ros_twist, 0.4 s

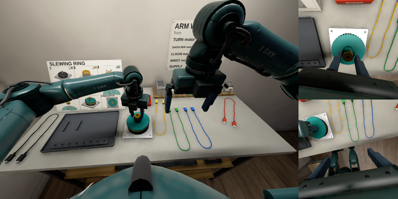R 327 -132 255, 0 0 -100, 0 -100 0, 110. L 440 36 98, 0 0 -100, -23 -97 0, 38. Base. Camera 113 -5 484, 75 -4 -66, -6 -100 0

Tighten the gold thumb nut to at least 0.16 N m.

right_twist: {linear: {x: 0.000, y: 0.000, z: 0.000}, angular: {x: 0.00, y: 0.00, z: 0.00}}
right_gripper: {position: 0.110}
left_twist: {linear: {x: 0.000, y: 0.001, z: -0.001}, angular: {x: 0.00, y: 0.00, z: 1.99}}
left_gripper: {position: 0.038}
cmd_vel: {linear: {x: 0.000, y: 0.000}, angular: {z: 0.000}}
